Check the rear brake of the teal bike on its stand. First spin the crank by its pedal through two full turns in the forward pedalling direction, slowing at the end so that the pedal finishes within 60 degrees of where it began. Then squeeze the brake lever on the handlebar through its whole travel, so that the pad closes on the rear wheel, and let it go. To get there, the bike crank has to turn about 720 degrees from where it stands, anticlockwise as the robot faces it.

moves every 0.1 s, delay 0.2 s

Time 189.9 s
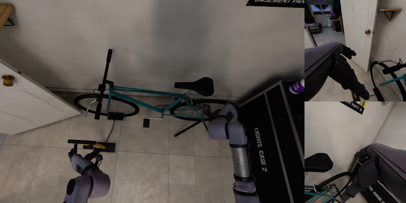C569 R594685309507592538582473550096t515488623i526605624m505606625r484606622l460602603e586649196 L427684259495581558599512493096t515512623i526395624m505394625r484394622l460398603e436631150 E503569

hold
E490497
E468491
E443484
E431481
E442484
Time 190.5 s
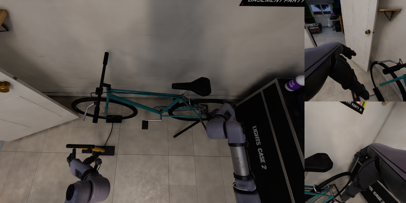C567 R587686317504592539577473558096t515488623i526605624m505606625r484606622l460602603e589650203 L425685251489581557599512502096t515512623i526395624m505394625r484394622l460398603e445631144 E498567

hold
hold
hold
hold
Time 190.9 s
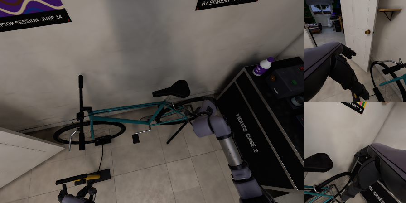C564 R569687330496592539564473572096t515488623i526605624m505606625r484606622l460602603e593651220 L423686234478581554597512522096t515512623i526395624m505394625r484394622l460398603e464632133 E486564

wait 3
Rt507504501i500503499m500501500
Rt537526501i501509496m500509499r500504499
Rt558557487i503525486m500522495r499514495l499505497
Rt550582467i504532477m500539483r497528485l498510493
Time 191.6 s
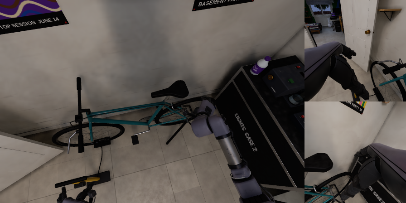C564 R568687331496592539564473572096t527494625i526608623m505609625r484607622l460602603e593651220 L423686234478581554597512522096t515512623i526395624m505394625r484394622l460398603e464632132 E486564

Rt510588453i504530475m500535479r497531480l496517486
Rt485562464i502515485l496516484
Ri501504496m500509491r499509492l498507493
Rt489509496i500501499m500501499
